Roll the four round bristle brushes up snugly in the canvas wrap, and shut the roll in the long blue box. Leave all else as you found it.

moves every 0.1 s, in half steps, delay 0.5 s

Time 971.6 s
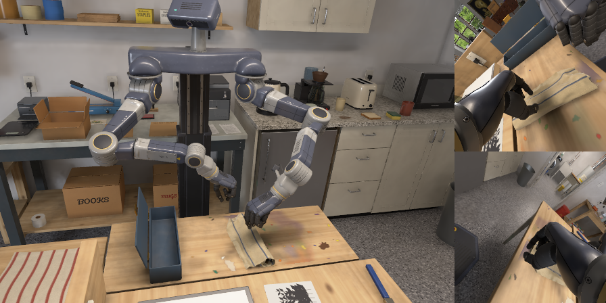C526 R506675512501600499596499527000t516537623i516557624m507544572r490541564l479539558e403620496 L533675473495600498596505526012t515472625i515434625m507456574r490460566l479461559e591605543

R500498504
R498498505
hold
hold
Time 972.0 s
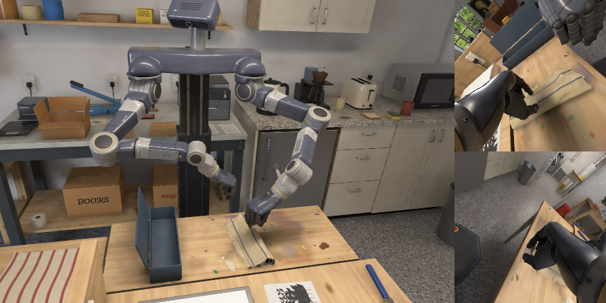C526 R506675512500600500597500526005t515532624i515561626m506544574r490540566l479539560e404619495 L533675473495600499596505526012t515472625i515434625m507456574r490460566l479461559e592605545

hold
L499516503500498500500
L502534504499494503500
L502538504
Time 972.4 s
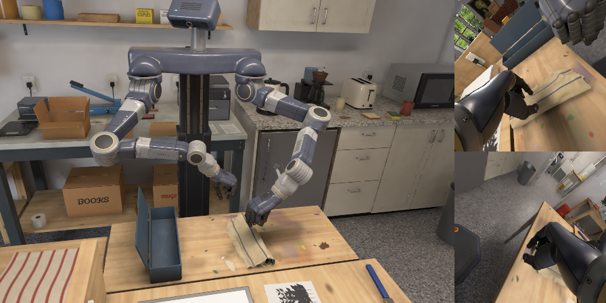C526 R506675513500600500597500526005t515532624i515561626m506544574r490540566l479539560e405619495 L533675474495600499596505526012t515472625i515434625m507456574r490460566l479461559e592605545

L500532504500496500500
L497526504
L498520501e493508495
L498514501e495504494
L498508501e495504496
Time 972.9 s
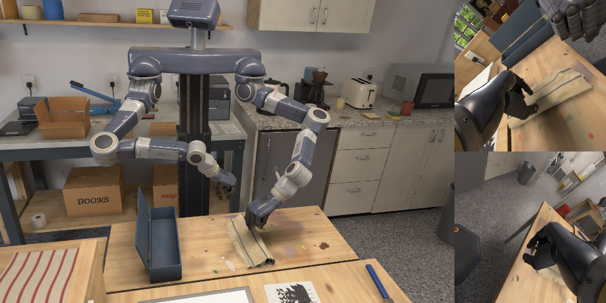C526 R506675513500600500597500526005t515532624i515561626m506544574r490540566l479539560e404619495 L533679473494600499596506528012t515472625i515434625m507456574r490460566l479461559e592608546

L499504503
hold
hold
hold
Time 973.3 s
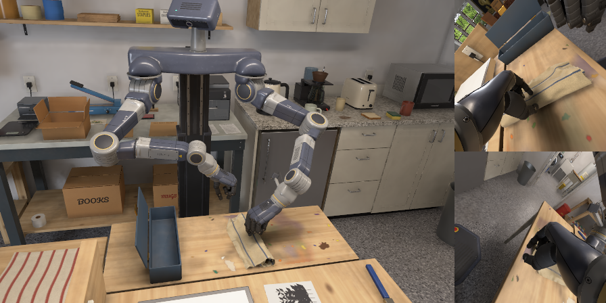C526 R506675513500600500597500526005t515532624i515561626m506544574r490540566l479539560e404619495 L533685474494600499595506530012t515472625i515434625m507456574r490460566l479461559e590611546

L498500501t500496499i500502499
L498504501t500492498i500507498m500500498r500499498l500500499
Lt500490498i501508498m500500497r500500497l501500497
Lm500500497
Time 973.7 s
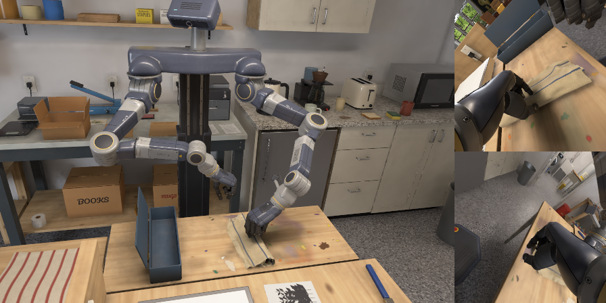C526 R506675513500600500597500526005t515532624i515561626m506544574r490540566l479539560e404619495 L533687474494600499595506530012t515472625i515434625m507456574r490460566l479461559e590612546

Lm500500497r500500497
Lm500500497r500500497l501500497
Lm500500497
Lt500493498i500506499m500500497r500500497
L496502502m500500497r500499497l500500498
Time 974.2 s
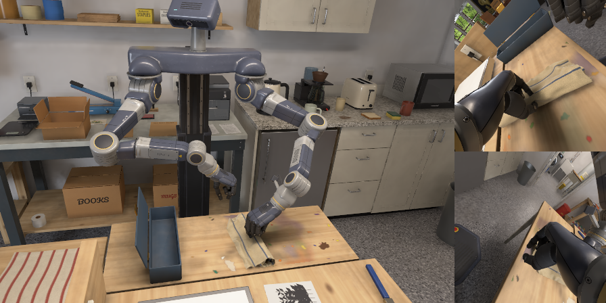C526 R506675513500600500597500526005t515532624i515561626m506544574r490540566l479539560e404619495 L533687474494600499595506530006t515468624i515438624m507456572r490460564l479461558e590612546

Lm500500497
Li501506498m500500497r500499498l500499498
L499502503i501506498r499499498
Lm500499498l500499499
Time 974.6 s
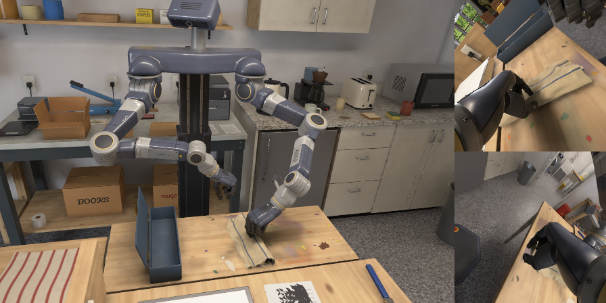C526 R506675513500600500597500526005t515532624i515561626m506544574r490540566l479539560e404619495 L533687474494600499595506530006t515468624i516438624m507456569r490460561l480461555e590612546

Lt501492498r499499499l500499499
Lr500499499
Lr500498499l500499499
hold
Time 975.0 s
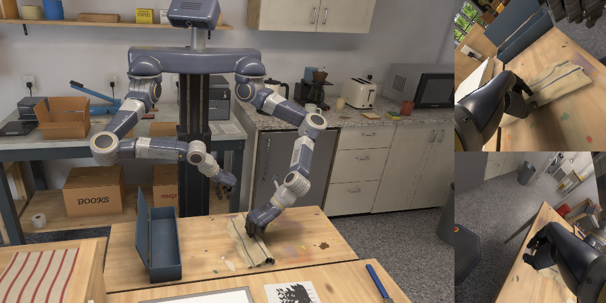C526 R506675513500600500597500526005t515532624i515561626m506544574r490540566l479539560e404619495 L533687474494600498595506530006t515468624i515439625m507456565r491459558l479461553e590612546

hold
hold
L498496501
L498492501
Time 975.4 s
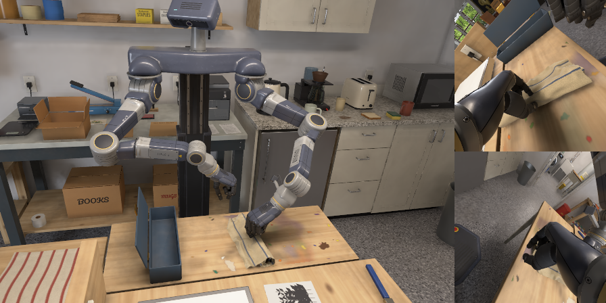C526 R506675513500600500597500526005t515532624i515561626m506544574r490540566l479539560e404619495 L533687474494600498595506530006t515468624i516439624m507455563r490458556l479459551e590613546

L498488501
L499486503
L499490503
Lt499500500i500498501m499501511r500503510l501502509
Lt500496499i500502500m499501510r500503509l501502508
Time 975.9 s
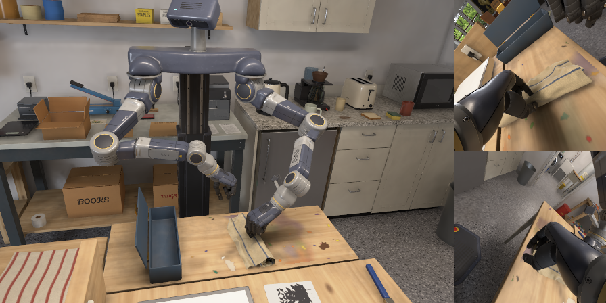C526 R506675513500600500597500526005t515532624i515561626m506544574r490540566l479539560e404619495 L533687474494600499595506530006t515468624i516439624m507455563r490457556l478459551e590612546

Lt501492498i501506498m500501505r500501504l500501504
Lt501492498i501507498m500500497r500500497l500500498
Lm500500497r500500497
Lm500500497r500500497l501499498
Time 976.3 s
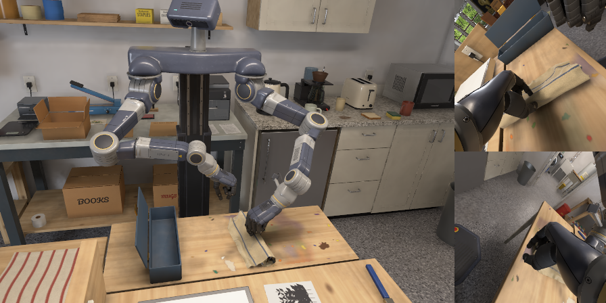C526 R506675513500600500597500526005t515532624i515561626m506544574r490540566l479539560e404619495 L533685474494600499595506530006t515468624i516439624m507455563r490457556l478459551e590611546

L496500502m500500497r500499497l501499498
Ll501499498
Lt500496499m500500497r500499497l500500498
Lm500500497l500500498
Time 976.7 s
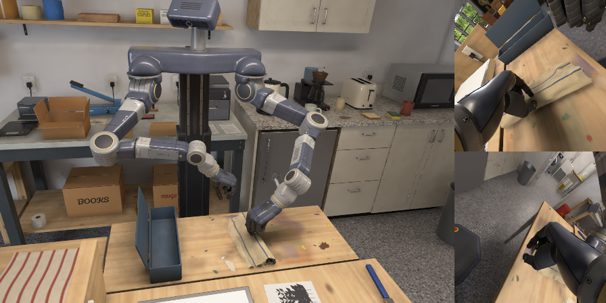C526 R506675513500600500597500526005t515532624i515561626m506544574r490540566l479539560e404619495 L533685474494600499595506530000t516464623i516441624m507457570r490459562l478460557e590611546

hold
Li500503499m500499498r499499499l500499499
Ll500499499
Lt500495499i500505499
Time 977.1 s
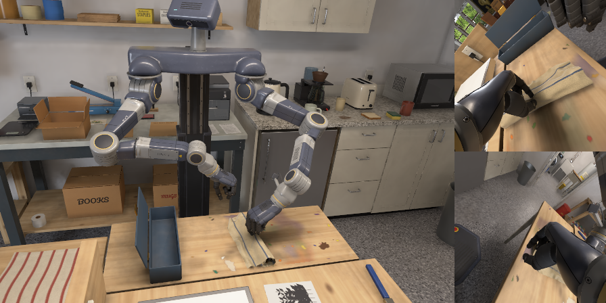C526 R506675513500600500597500526005t515532624i515561626m506544574r490540566l479539560e404619495 L533685474494600499595506530000t516462623i516443624m507456566r490459559l479460554e590611546

L498496501t501489497i502510497r500499500
L498494501t501488496i502511496
Lt501487495i502511496
L499498503
